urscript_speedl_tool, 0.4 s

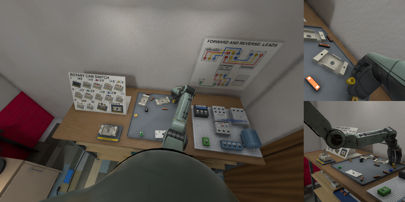R 188 815 643, 0 100 0, -18 0 98, 37, tips 19 28 148, 27 84 150, 5 84 150, -16 84 146. Base. Camera 833, 0 79 61, 100 0 0

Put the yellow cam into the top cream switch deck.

speedl(in_tool([0.001, 0.001, 0.020, 0.00, 0.01, 0.01]), a=5)
rq_move(179)
set_thumb([0.000, 0.002, 0.000])
set_index([0.000, -0.001, 0.000])
set_middle([0.000, -0.003, 0.000])
set_ring([0.000, -0.005, 0.000])
set_base([0.000, 0.000, 0.000])
